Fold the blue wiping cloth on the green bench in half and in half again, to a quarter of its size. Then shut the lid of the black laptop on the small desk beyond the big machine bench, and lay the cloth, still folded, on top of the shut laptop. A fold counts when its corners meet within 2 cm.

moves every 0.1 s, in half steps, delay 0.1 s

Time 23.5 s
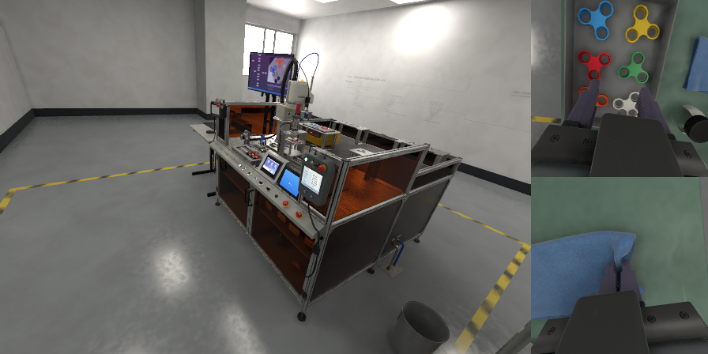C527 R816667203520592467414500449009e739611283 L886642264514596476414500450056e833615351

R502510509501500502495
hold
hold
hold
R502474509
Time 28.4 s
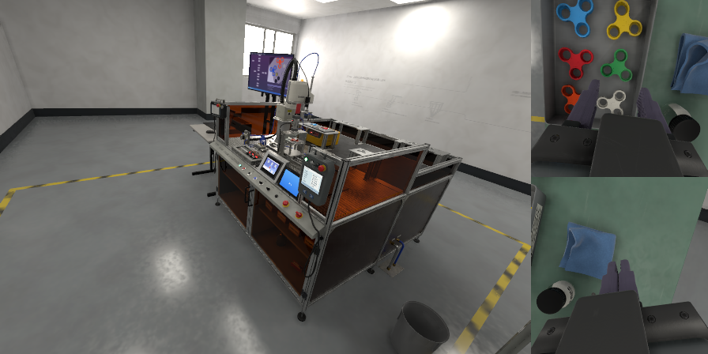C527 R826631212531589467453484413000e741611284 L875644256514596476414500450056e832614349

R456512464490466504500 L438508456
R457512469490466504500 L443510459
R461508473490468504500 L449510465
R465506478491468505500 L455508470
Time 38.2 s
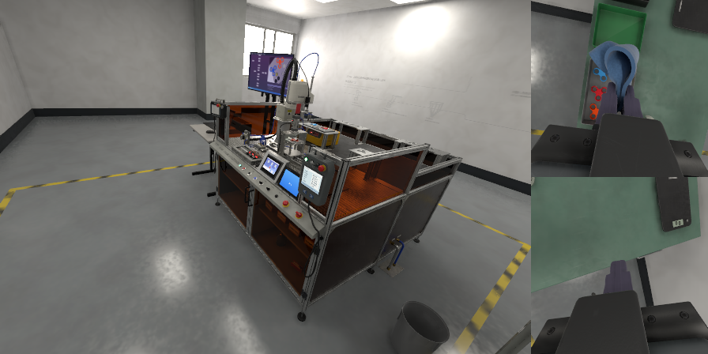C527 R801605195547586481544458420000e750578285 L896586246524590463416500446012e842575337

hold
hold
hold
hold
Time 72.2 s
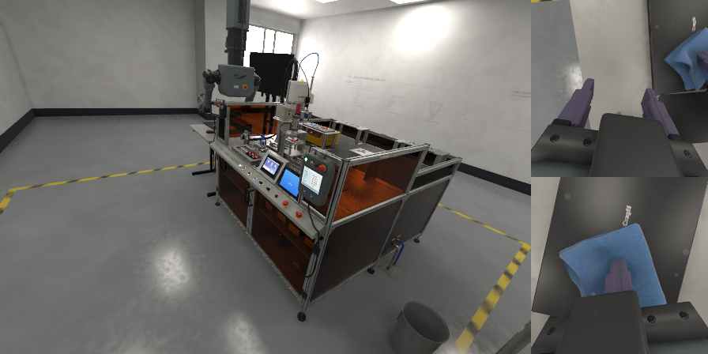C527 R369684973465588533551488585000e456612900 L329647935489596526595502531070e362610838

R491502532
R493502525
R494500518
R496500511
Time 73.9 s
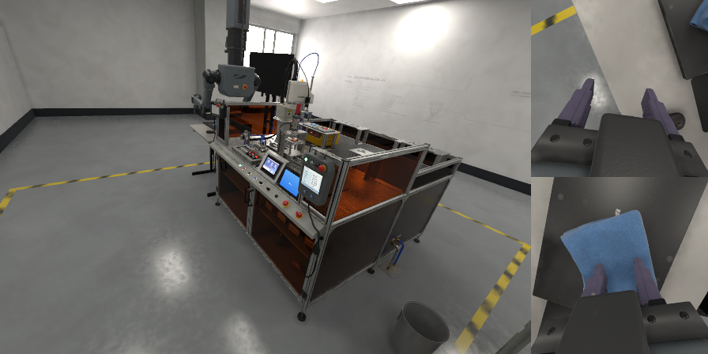C527 R372681977471595514542500591040e450607908 L312649927493596527600508497070e358609839

R501522502 L478504487498514501500
R502518499500502500500
R495510494500506500500
R487508485500512500500 L500500500
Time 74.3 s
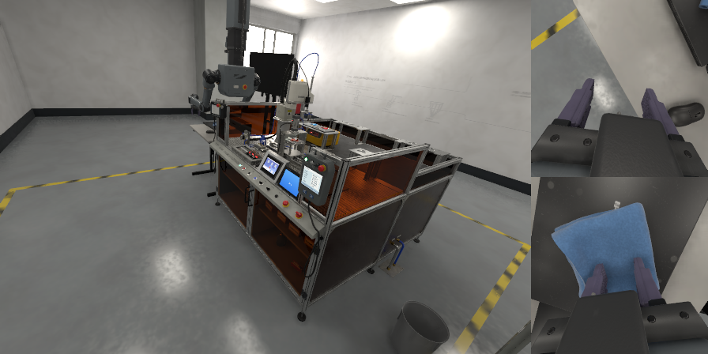C527 R372685977472595513543500590040e449606909 L309650925495596527599509488070e357609839

R475508471500522500500
R465506459500530500500
R455506449500534500500
R454506447500534500500
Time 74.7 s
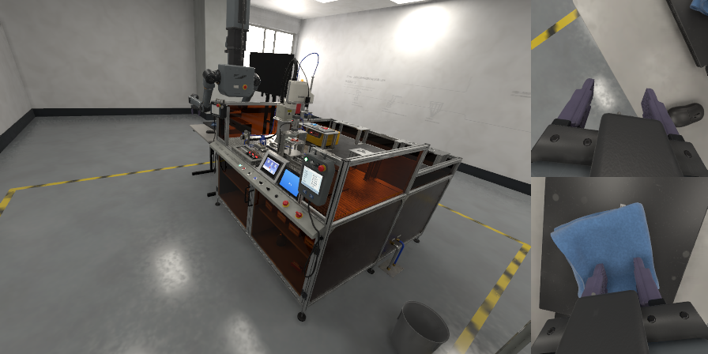C527 R367685972475595518558500581040e446607904 L309650925494596527599509489070e357609839

R454506447500534500500
R455506449500534500500
R457506450500530500500
R461506452500522500500
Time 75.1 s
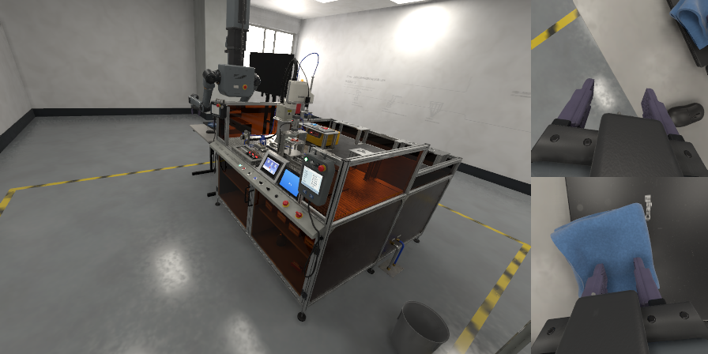C527 R356685960480595525578500563040e438605899 L309650925494596527599509489070e357609839

R470506460499512498500
R481506472e485492497
R490504485500502500500e496498501 Le493498501
hold
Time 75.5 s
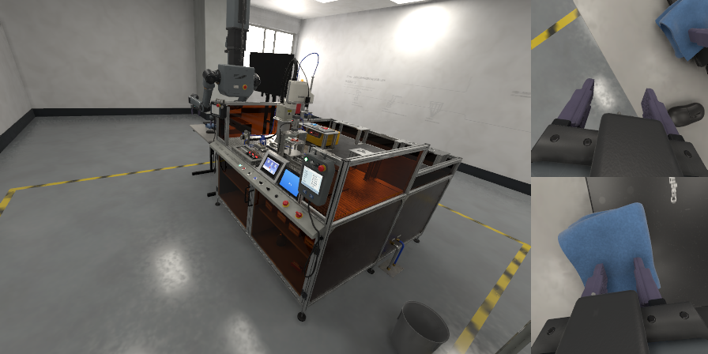C527 R351685955482595526581500558040e435603898 L309650925494596527599509489070e356609840

hold
hold
hold
R508504501
R515504505
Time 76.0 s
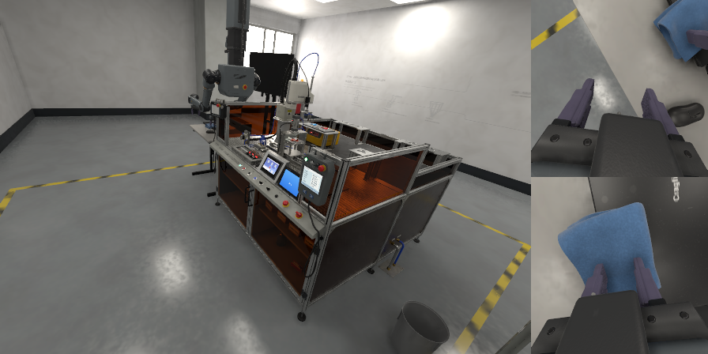C527 R351685955482595526581500558040e435603898 L308650925494596527599509489070e356609840

R520506511
R524504516
R527504516
R526506515
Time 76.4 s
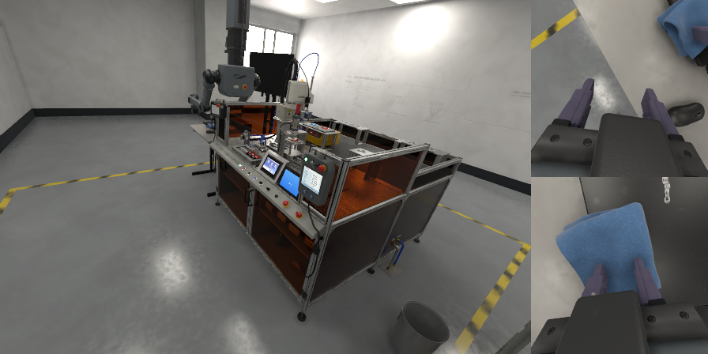C527 R354684957482595526581500558040e439605898 L308650925494596527599509489070e356609840

R526506515
R527504513
R530506516
R530506519
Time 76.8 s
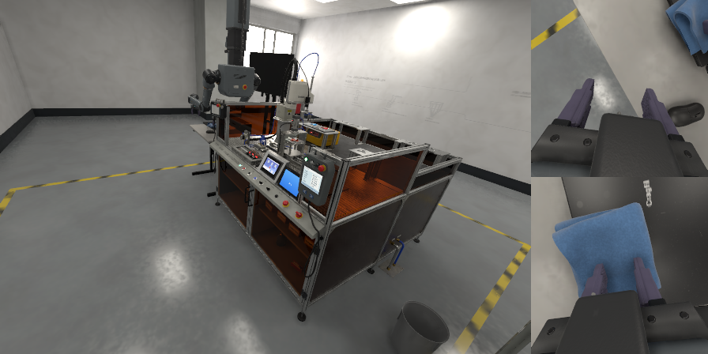C527 R359685961482595526581500558040e442607898 L308650925494596527599509489070e356609840

R532504522
R535504522
R531506521
R526506517
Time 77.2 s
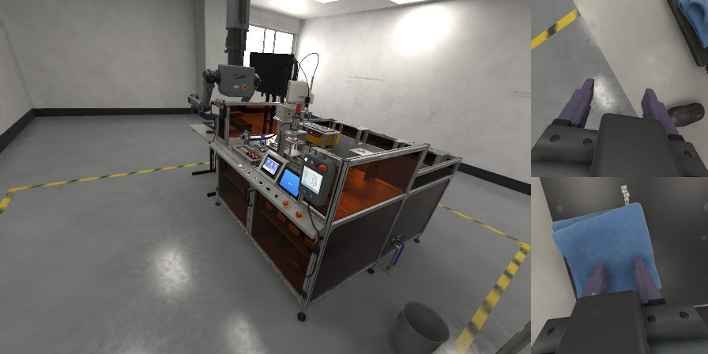C527 R366685966482595526581500558040e446609899 L309650925494596527599509489070e356609840

R519504510
R515504505
hold
hold
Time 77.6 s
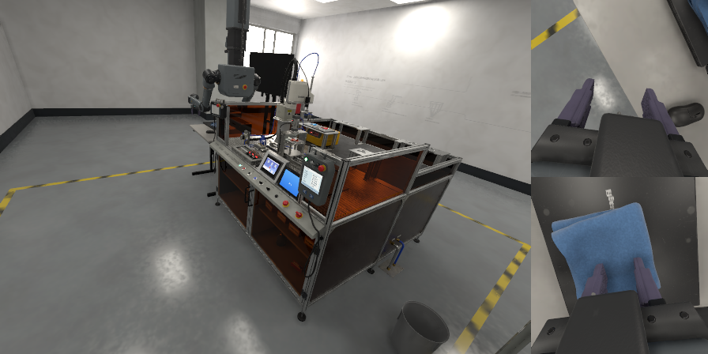C527 R369685968482595526581500558040e448609899 L308650925494596527599509489070e356609840

hold
R504488499
R503470495500500497492
R497468479502506490500
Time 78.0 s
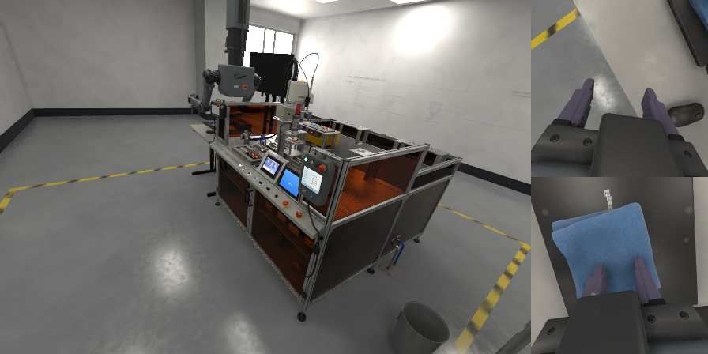C527 R369683967482595526582500558040e449610899 L308650925494596527599509489070e356609840

R486476462505512485490
R476484457506514482500
R473490463504514480494
R471496472503512482500
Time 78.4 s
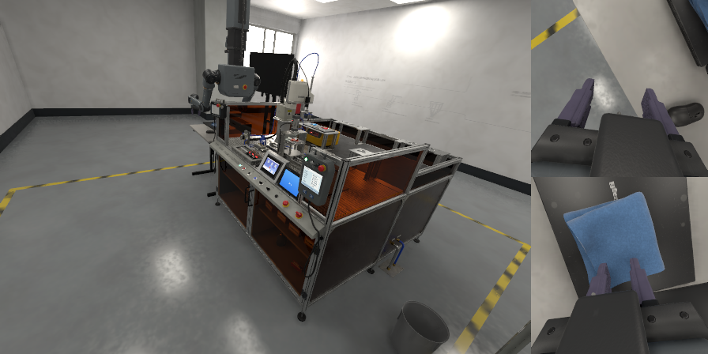C527 R365678959497595530586487550026e444607901 L309650925494596527599509489070e356609840

R470500481501510483500
R482500489501506489500
hold
hold
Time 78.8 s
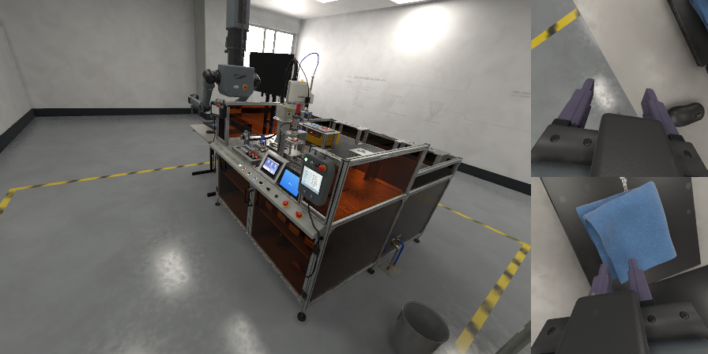C527 R361678956507595531587479545026e436602903 L308650925494596527599509489070e356609840

hold
R501516502
R503532503
R503534500
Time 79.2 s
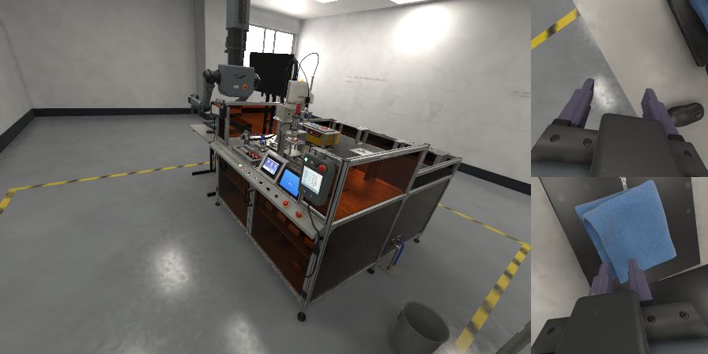C527 R362680957507595531587479545026e435601902 L308650925494596527599509489070e356609840

R500526500
R500518500
R500512500500500500494
R499508498502500499500
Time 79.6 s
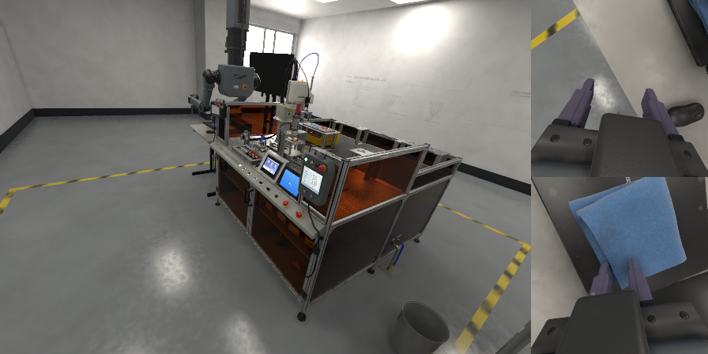C527 R362685957507595531587479545026e432600902 L308650925494596527599509489070e356609840

R495506497503500495490
R495506494503500492500
R496504495503500492500
R495506494503500492500
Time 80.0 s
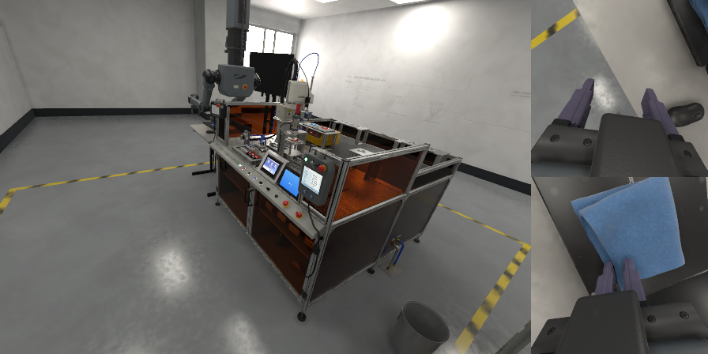C527 R361685956511594533586474545016e428596902 L308650925494596527599509489070e356609840

R495506494505500490500e467472502
R496506495e481482503
R499506496e493492504
hold
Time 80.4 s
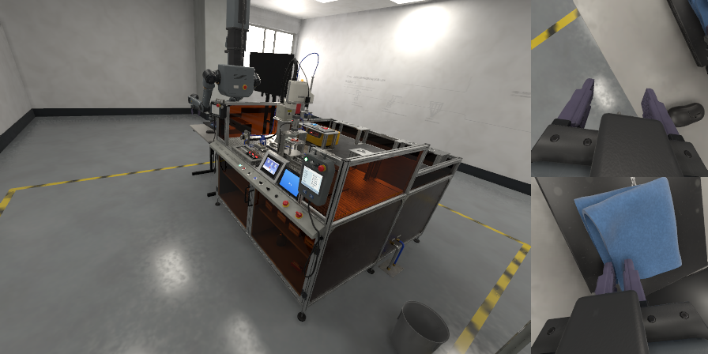C527 R359685956515592536584469544015e423592903 L308650925494596527599509489070e356609840

R502506496
hold
hold
R503506495500498497495
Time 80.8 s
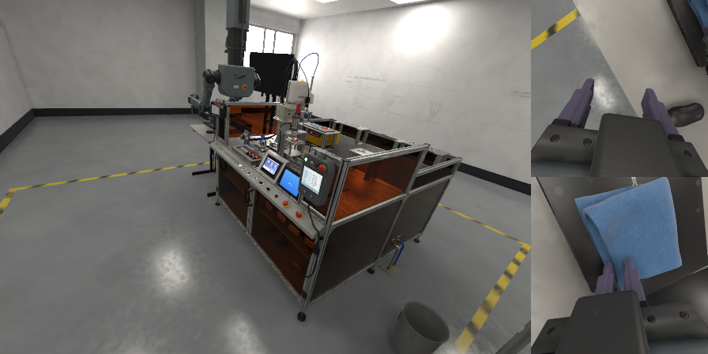C527 R359685956515592536584469544016e423592903 L309650925494596527599509489070e356609840

R502506493502498496500
R502508490502500496495e492492499
Re494494502
R506506492500500497500
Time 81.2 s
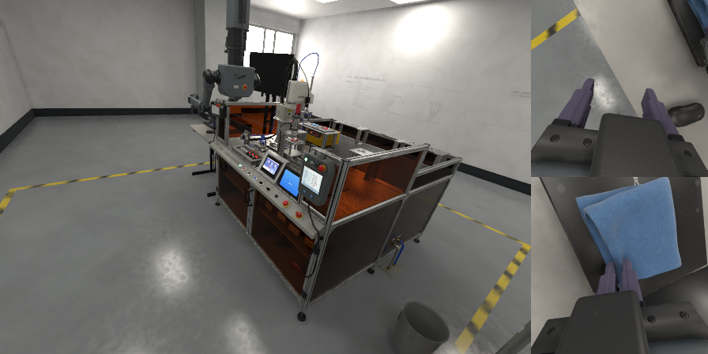C527 R359685955517591537583466544011e421590903 L308650925494596527599509489070e356609840

R506504489e510510502
R505494490e528522508
R503482492498500501514
R500466494495498510500
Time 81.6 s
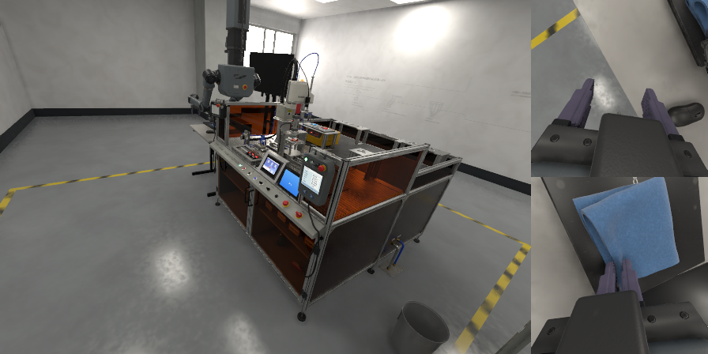C527 R359683954517591537583466544025e426594904 L309650925494596527599509489070e356609840

R500454497492494518517
R505448503490492522500
R508446506488492523518
R508450506490492522500
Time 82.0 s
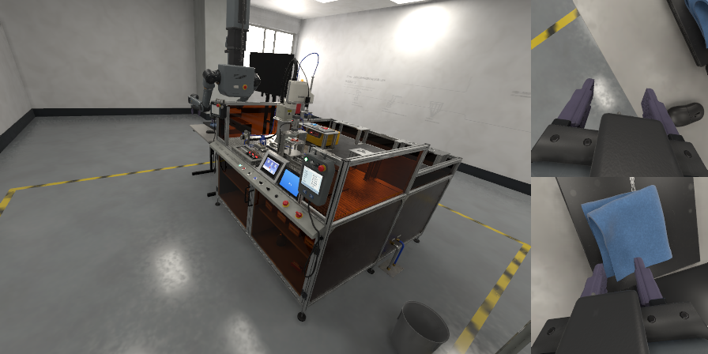C527 R360671954499595530585485551057e442605905 L309650925494596527599509489070e356609840

R509454508490492522515
R511460509490494519500
R511464509490494516500
R507476508495496510500
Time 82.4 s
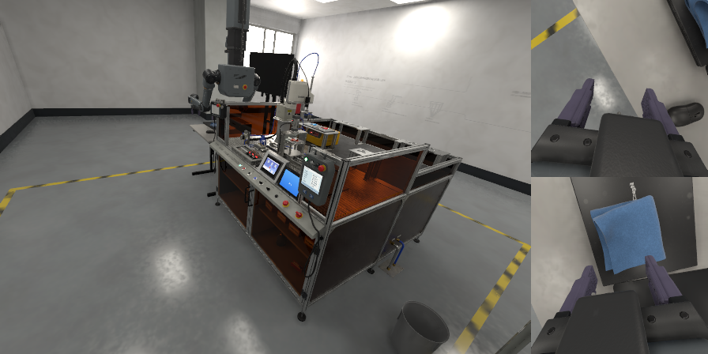C527 R362663955486596523583499555071e450610900 L309650925494596527599509489070e356608840

hold
hold
hold
hold
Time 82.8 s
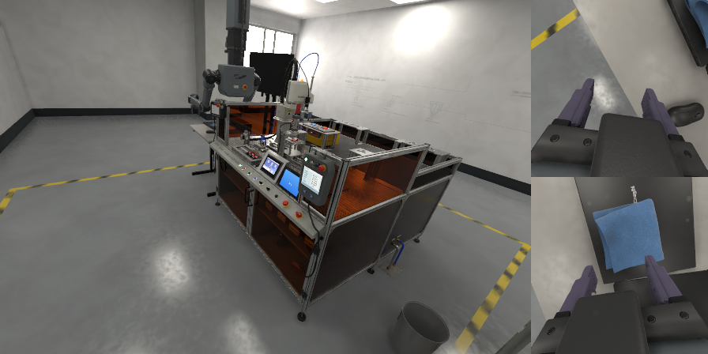C527 R362662956484596523583500556071e451610900 L308650925494596527599509489070e356609840

hold
hold
hold
hold
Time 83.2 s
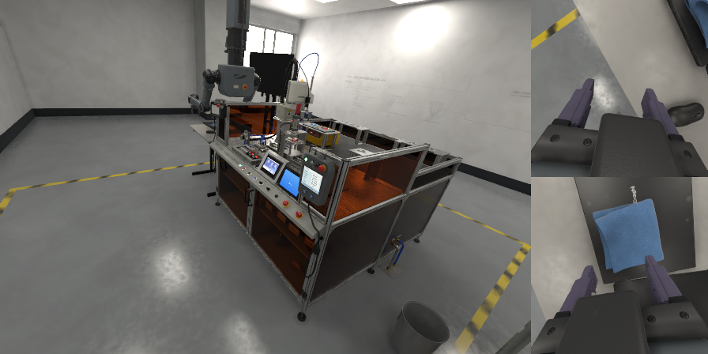C527 R362662956484596523583500556071e451610900 L309650925494596527599509489070e356609840

hold
hold
hold
hold
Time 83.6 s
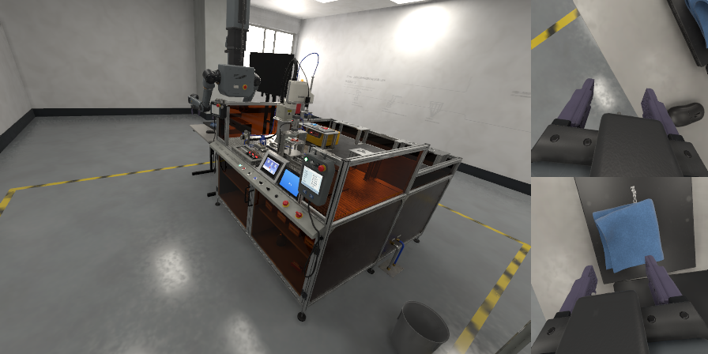C527 R362662956484596523583500556071e451610900 L309650925494596527599509489070e356609840

done
